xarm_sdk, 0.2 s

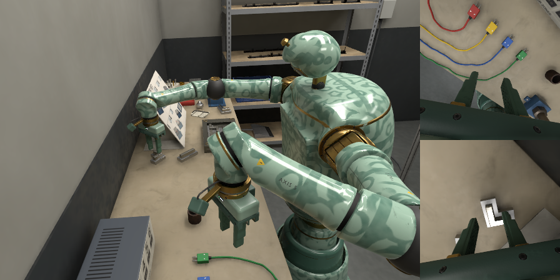R 659 -205 69, 0 0 -100, 78 -62 0, 40. L 398 385 210, 0 0 -100, 46 -89 0, 40. Base. Camera 445 772 662, -2 -87 -50, -100 5 -4
right.set_servo_cartesian([658.5, -205.4, 69.3, -180.0, -0.1, 51.5])
right.set_gripper_position(313)
left.set_servo_cartesian([398.1, 385.4, 210.1, 179.8, 0.0, 27.3])
left.set_gripper_position(310)
base.move(0.0, 0.0, 0.0)

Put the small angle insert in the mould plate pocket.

right.set_servo_cartesian([657.6, -206.6, 60.7, -180.0, -0.1, 51.0])
left.set_servo_cartesian([398.2, 385.6, 210.0, 179.8, 0.0, 27.3])
base.move(0.0, 0.1, 0.0)
